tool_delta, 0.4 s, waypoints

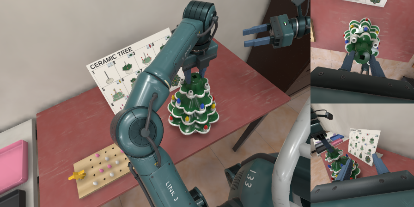R 274 407 528, -95 26 20, 20 0 98, 56. L 71 431 388, 0 100 0, 92 0 39, 42. Base. Camera 1518, -12 82 56, 99 15 0

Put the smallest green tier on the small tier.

R500500500 L500500523500500500490
